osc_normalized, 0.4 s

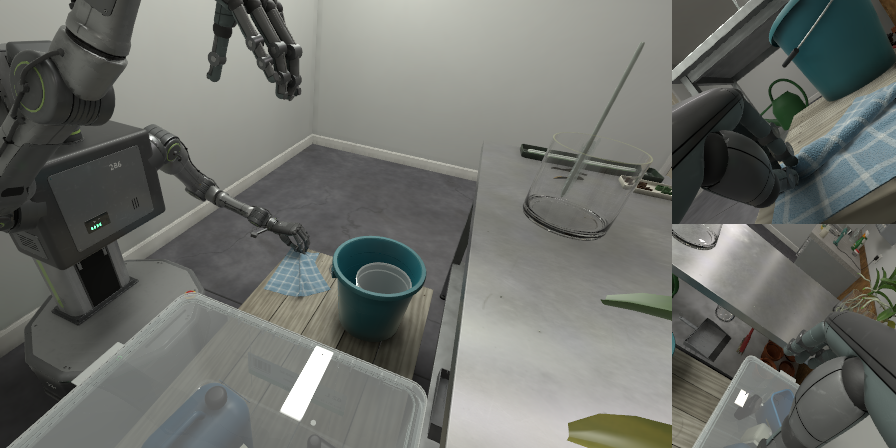R 703 -93 842, 0 0 -100, 100 0 0, 114, tips 18 -13 147, 25 124 148, 5 125 149, -15 125 145, -33 123 122. L 504 502 25, 64 0 -77, -77 -1 -64, 0, tips 18 -49 147, 26 -64 150, 4 -62 149, -15 -63 145, -34 -65 131. Camera 1016 -545 950, -28 79 -55, 92 38 8

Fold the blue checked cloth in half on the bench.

[0.000, 0.000, 0.000, 0.000, 0.000, 0.000, -1.00, 0.000, 0.000, 0.000, 0.000, 0.000, 0.000, 0.000, 0.000, 0.000, 0.000, 0.000, 0.000, 0.000, 0.000, 0.000, -0.002, -0.001, 0.017, 0.000, 0.000, 0.000, 0.32, -0.003, 0.133, 0.016, -0.001, -0.109, -0.001, 0.005, -0.085, -0.004, 0.000, -0.067, -0.003, 0.011, -0.070, -0.008]
